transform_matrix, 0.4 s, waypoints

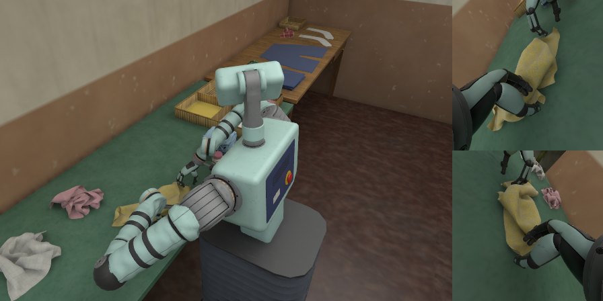R 379 -125 35, 0 0 -100, 72 70 -1, 35, tips 13 16 104, 18 63 105, 4 63 105. L 380 88 35, 0 -1 -100, -75 66 0, 29, tips 12 -19 105, 18 -60 106, 3 -61 105. Base. Camera -266 730 1016, 38 -70 -60, -87 -49 2
right matrix: -0.697 0.717 -0.004 0.379 0.717 0.697 -0.004 -0.125 0.000 -0.006 -1.000 0.035; gripper: 0.035; thumb: 0.013 0.016 0.104; index: 0.018 0.063 0.105; middle: 0.004 0.063 0.105
left matrix: -0.660 -0.751 -0.003 0.380 -0.751 0.660 -0.007 0.088 0.007 -0.002 -1.000 0.035; gripper: 0.029; thumb: 0.012 -0.019 0.105; index: 0.018 -0.060 0.106; middle: 0.003 -0.061 0.105
base: 0.000 0.000 0.000

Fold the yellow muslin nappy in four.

right matrix: -0.696 0.718 -0.003 0.377 0.718 0.696 -0.004 -0.124 -0.001 -0.005 -1.000 0.015; thumb: 0.013 0.015 0.104
left matrix: -0.660 -0.751 -0.002 0.379 -0.751 0.660 -0.007 0.086 0.007 -0.004 -1.000 0.015; gripper: 0.030; thumb: 0.012 -0.018 0.105
